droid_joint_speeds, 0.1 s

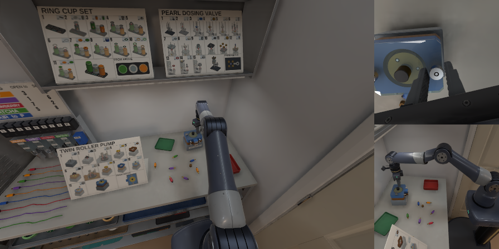R joints 9 71 27 0 82 -27, 715 -106 134, -1 0 -100, 31 -95 0, 27. Torso joints 586. Base. Camera 27 135 774, 77 -16 -62, -20 -98 0

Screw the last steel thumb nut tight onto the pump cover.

[0.00, -0.01, 0.02, -0.01, -0.01, -2.23, 0.75, 0.000, 0.000, 0.000, 0.00]
